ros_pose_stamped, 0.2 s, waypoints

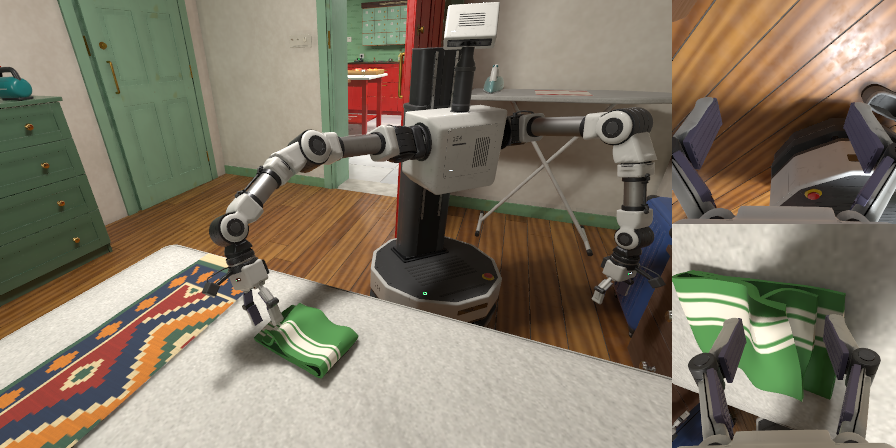R 474 -790 585, 41 20 -89, -70 -55 -45, 65. L 563 248 407, 0 0 -100, 0 -100 0, 96. Camera 1101 -828 1122, -85 29 -45, 33 94 -3
right_pose: {position: {x: 0.4744, y: -0.7901, z: 0.5848}, orientation: {x: -0.869, y: 0.436, z: -0.142, w: 0.188}}
right_gripper: {position: 0.0649}
left_pose: {position: {x: 0.5634, y: 0.2481, z: 0.4069}, orientation: {x: -1.000, y: 0.000, z: 0.000, w: 0.001}}
left_gripper: {position: 0.0960}

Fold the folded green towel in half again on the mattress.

right_pose: {position: {x: 0.4496, y: -0.8030, z: 0.5831}, orientation: {x: -0.878, y: 0.444, z: -0.111, w: 0.142}}
right_gripper: {position: 0.0442}
left_pose: {position: {x: 0.5633, y: 0.2482, z: 0.4070}, orientation: {x: -1.000, y: 0.000, z: 0.000, w: 0.002}}
